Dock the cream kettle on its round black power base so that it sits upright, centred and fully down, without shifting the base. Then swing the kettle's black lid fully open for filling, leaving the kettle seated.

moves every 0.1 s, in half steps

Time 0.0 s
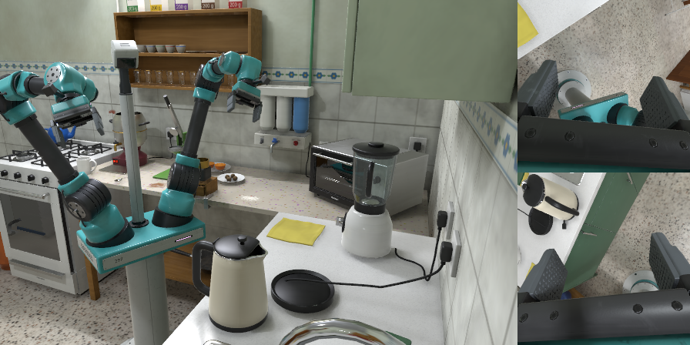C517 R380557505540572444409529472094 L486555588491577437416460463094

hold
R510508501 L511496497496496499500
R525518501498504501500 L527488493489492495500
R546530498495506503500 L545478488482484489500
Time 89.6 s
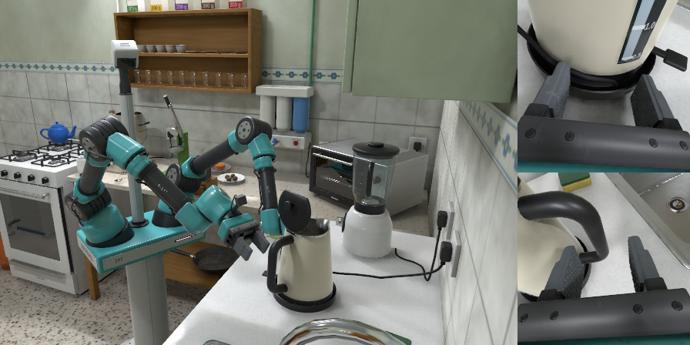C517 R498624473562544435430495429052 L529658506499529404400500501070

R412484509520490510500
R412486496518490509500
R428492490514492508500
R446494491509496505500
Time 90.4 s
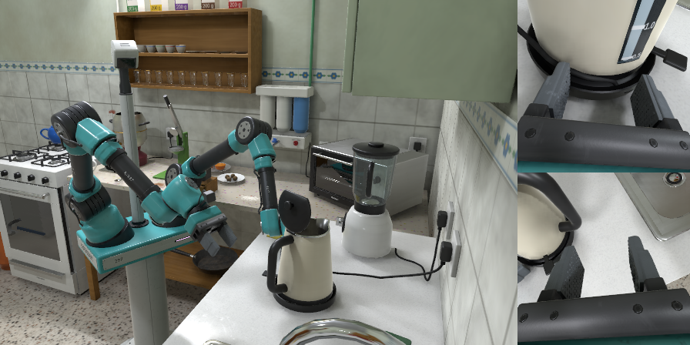C517 R479621472563556446435500424052 L529658506499529404400500501070

L499486512499500504500
L499468527498498506500
L501444540498498508500
L499428548495500509500
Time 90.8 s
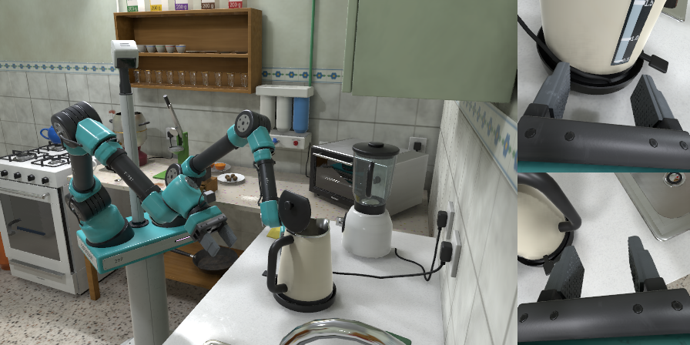C517 R479622472563556446435500424052 L529649512498527404400495500070

L498416551494500507500
L499414549495498505500
L500410546493498502500
L498408545493498502500
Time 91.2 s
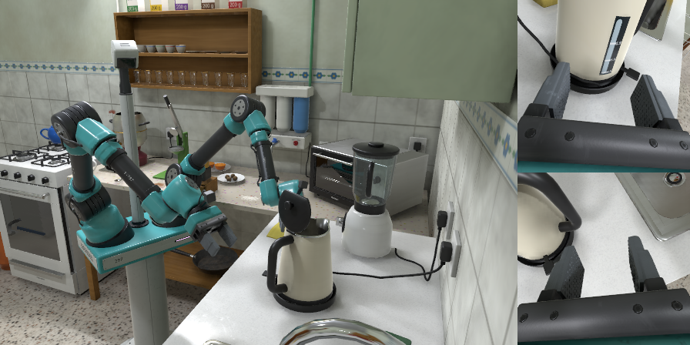C517 R479622472563556446435500424052 L529630523499523403400492499070

L498408545492498500500
L498408543490498499500
L499408541490498497500
L499406541490498497500
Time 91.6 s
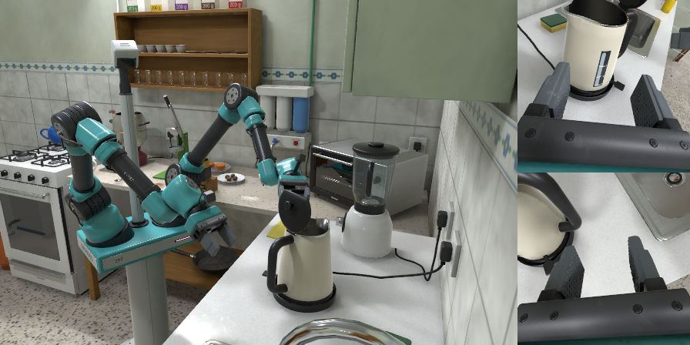C517 R479621472563556446435500424052 L528609533501516401400493498070

L499408541490498497500
L499406541489498495500
L499406539489498495500
L499406539489498495500
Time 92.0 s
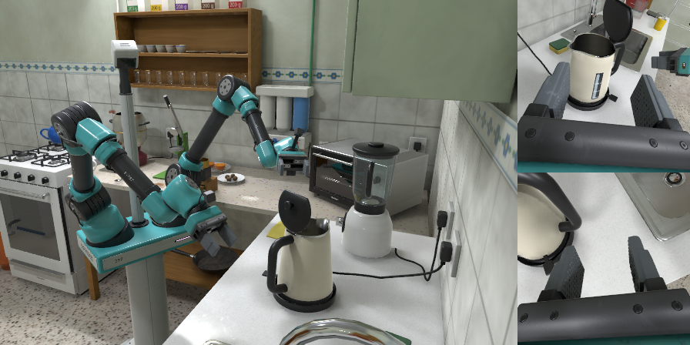C517 R479621472563556446435500424052 L528588542503508400400496496070

L500410537489496495500
L499418535489496495500
L498434529491498495500
L499454518493500496500
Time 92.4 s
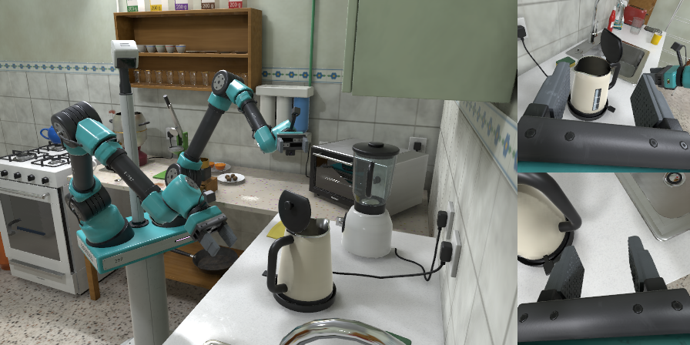C517 R479621472563556446435500424052 L528572549506500400400499494070

L499476510497500497500
hold
hold
L501500498
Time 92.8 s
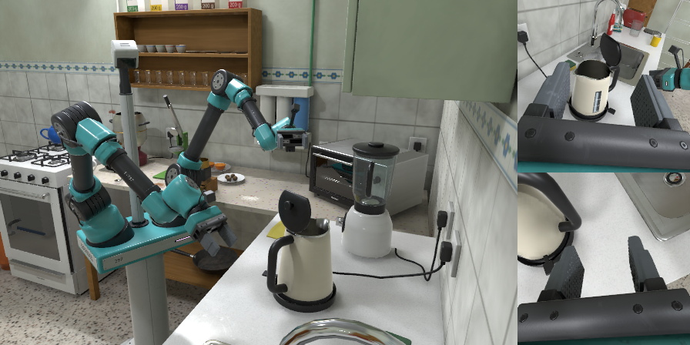C517 R479621472563556446435500424052 L528571550506500400400500494070

hold
L500500500
hold
hold
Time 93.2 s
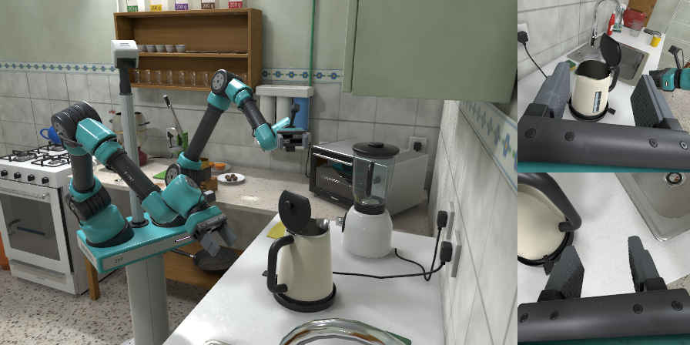C517 R479621472563556446435500424052 L528570550506500400400500494070

hold
hold
hold
hold
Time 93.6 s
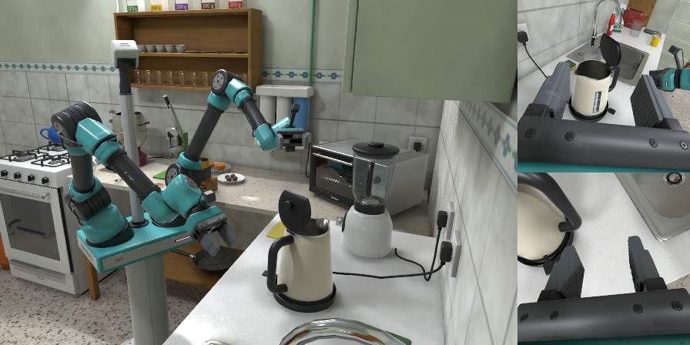C517 R479621472563556446435500424052 L528570550506500400400500494070

hold
hold
hold
hold
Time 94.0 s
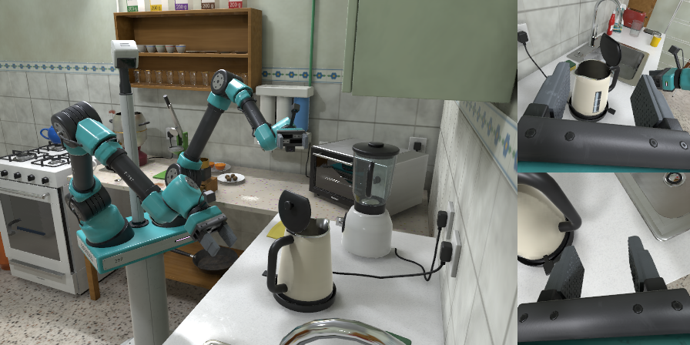C517 R479621472563556446435500424052 L528570550506500400400500494070

done
